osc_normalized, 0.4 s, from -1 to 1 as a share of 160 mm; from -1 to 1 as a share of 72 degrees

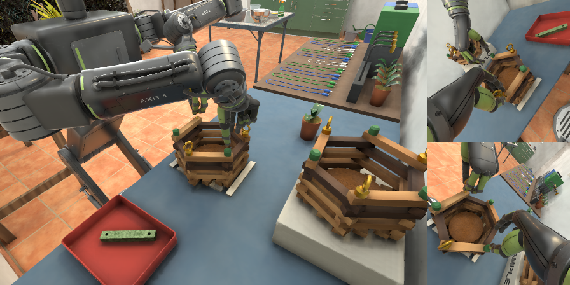R 539 3 162, 0 -1 -100, -19 98 -1, 34, tips 15 22 125, 24 71 126, 7 72 126, -10 40 66, -21 39 60. L 378 69 152, -1 0 -100, -91 41 1, 9, tips 15 -34 124, 24 -56 125, 6 -60 125, -10 -43 56, -22 -42 50. Base. Camera 757 -379 482, -45 64 -62, 83 56 -3

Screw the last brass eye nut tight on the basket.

[-0.005, 0.004, 0.001, 0.000, 0.000, 0.000, 0.28, 0.000, 0.000, 0.000, 0.000, 0.000, 0.000, 0.000, 0.000, 0.000, 0.000, 0.000, 0.000, 0.000, 0.000, 0.000, 0.000, -0.002, -0.010, 0.000, 0.000, 0.000, 1.00, 0.000, 0.000, 0.000, 0.000, 0.000, 0.000, 0.000, 0.000, 0.000, 0.000, 0.000, 0.000, 0.000, 0.000, 0.000, 0.000, 0.000, 0.000]
